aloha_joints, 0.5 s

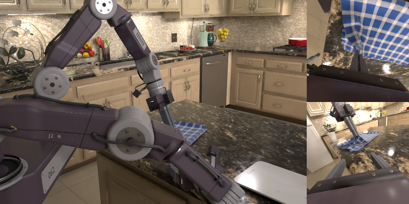R joints -6 90 46 74 85 -136, 483 108 33, -23 94 -26, 97 24 0, 88. L joints 28 32 117 46 25 82, 445 298 75, 33 -18 -93, 48 88 0, 3. Torso joints 739. Camera 409 -694 480, -3 96 -28, 100 2 -3
[0.483, 0.555, 2.049, 0.811, 0.444, 1.438, 0.03, -0.103, 1.567, 0.808, 1.291, 1.478, -2.380, 0.80, 0.739]

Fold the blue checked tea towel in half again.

[0.512, 0.585, 1.992, 0.758, 0.523, 1.488, 0.00, -0.133, 1.447, 0.988, 1.281, 1.375, -2.416, 0.44, 0.739]
